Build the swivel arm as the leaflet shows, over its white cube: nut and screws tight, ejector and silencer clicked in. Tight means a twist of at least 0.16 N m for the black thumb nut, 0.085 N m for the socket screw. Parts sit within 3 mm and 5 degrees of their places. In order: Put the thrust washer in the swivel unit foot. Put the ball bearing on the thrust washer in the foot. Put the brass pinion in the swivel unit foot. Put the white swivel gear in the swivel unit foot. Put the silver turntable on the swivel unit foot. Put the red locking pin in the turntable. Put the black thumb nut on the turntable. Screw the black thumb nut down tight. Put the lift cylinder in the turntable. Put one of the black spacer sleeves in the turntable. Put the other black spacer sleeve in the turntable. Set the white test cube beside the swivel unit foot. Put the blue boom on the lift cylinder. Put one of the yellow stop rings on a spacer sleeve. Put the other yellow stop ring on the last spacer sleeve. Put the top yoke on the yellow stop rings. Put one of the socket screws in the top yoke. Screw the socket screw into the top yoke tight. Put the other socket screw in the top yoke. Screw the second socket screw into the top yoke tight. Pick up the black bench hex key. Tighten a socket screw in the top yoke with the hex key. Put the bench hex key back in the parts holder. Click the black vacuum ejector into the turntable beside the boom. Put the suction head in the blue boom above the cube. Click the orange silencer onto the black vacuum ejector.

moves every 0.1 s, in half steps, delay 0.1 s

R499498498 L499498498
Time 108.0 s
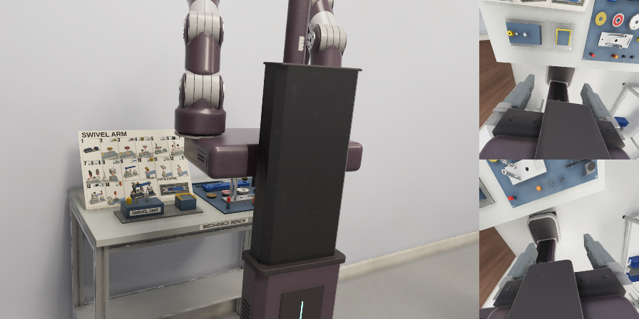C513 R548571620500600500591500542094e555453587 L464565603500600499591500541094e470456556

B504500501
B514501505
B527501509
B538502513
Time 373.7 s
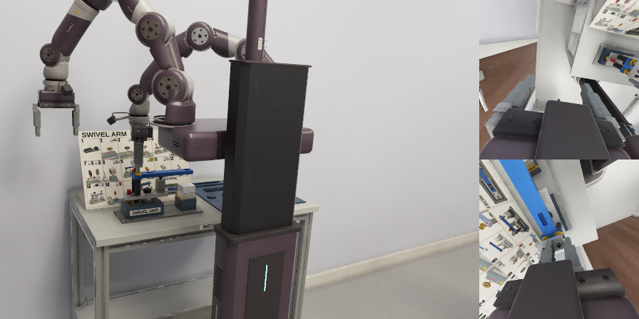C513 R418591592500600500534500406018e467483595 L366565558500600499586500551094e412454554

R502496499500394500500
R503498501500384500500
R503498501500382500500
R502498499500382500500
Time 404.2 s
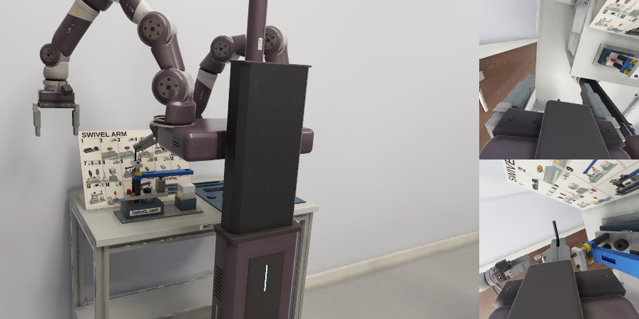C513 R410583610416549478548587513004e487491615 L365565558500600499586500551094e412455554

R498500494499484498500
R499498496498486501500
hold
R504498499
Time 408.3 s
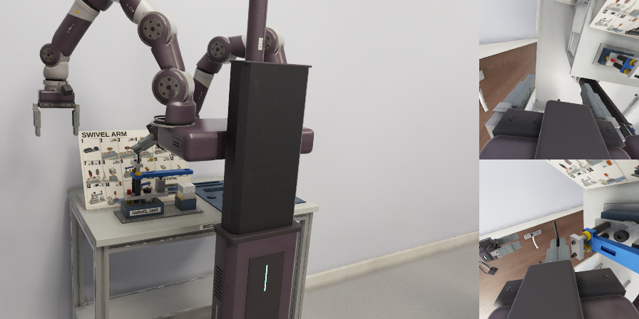C513 R412583601426550455543586527004e484492618 L366565558500600499586500551094e412455554

R507500502500516500500
R513500506500532500500
R517498505500536500500
R517498505500536500500
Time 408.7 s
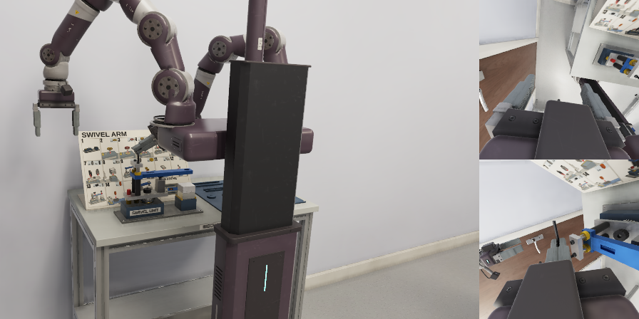C513 R412583602422550463546586521004e486491615 L365565558500600499586500551094e412455554

R516500503499534498500e524498464 Le497500499
R515500501497528499500e520498468
R513500500497522499500e513496476
R511500501497516499500e507496483
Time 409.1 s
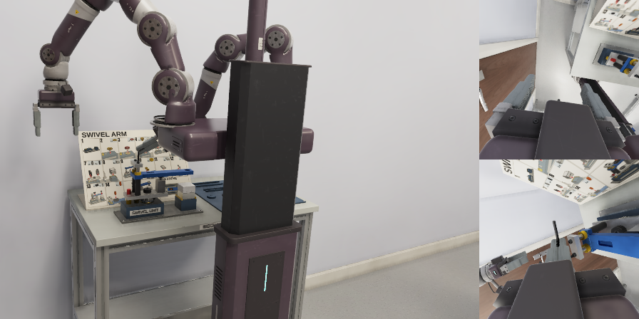C513 R415583603415550485549587509004e492490607 L365565558500600499586500551094e412455554

R508500499497510499500e503498490
Re501498496
R501500497497492499500
R499500496497484499500
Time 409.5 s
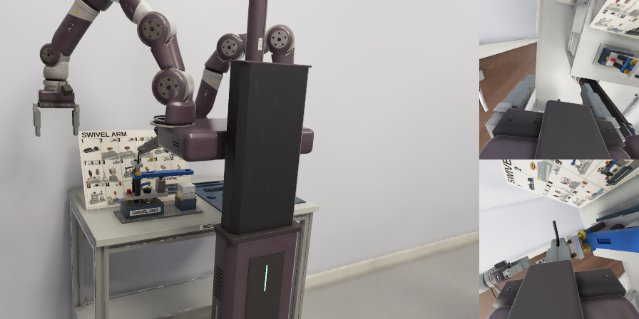C513 R416583603414550490549587507004e492490606 L365565558500600499586500551094e412455554

R499500498500488500500
hold
hold
R504484499
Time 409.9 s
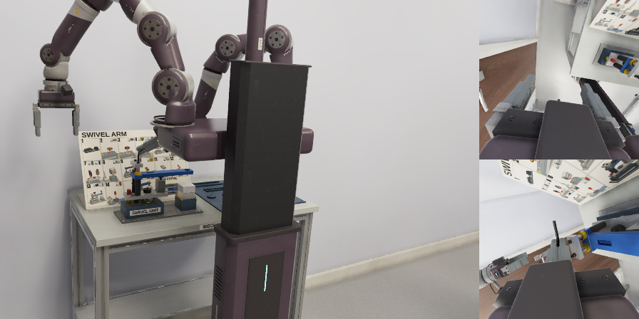C513 R415583603415550483549587510004e491490608 L365565558500600499586500551094e412455554

R509476501501496496500
R533484516502484482500
R569508535507472466500
R590524551515466457500
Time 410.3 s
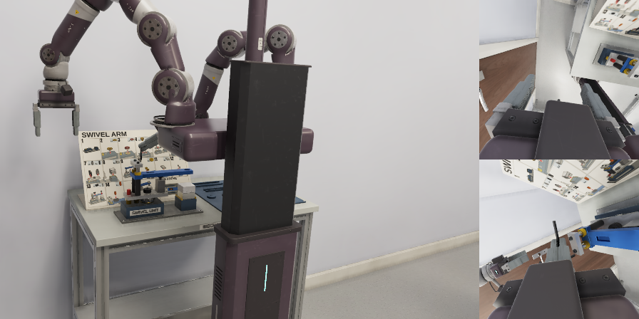C513 R420581605422558477556581516004e494483612 L366565558500600499586500551094e412455554

R599536559519462451500
R602540562525462449500
R604540563529460450500
R604540563532460453500
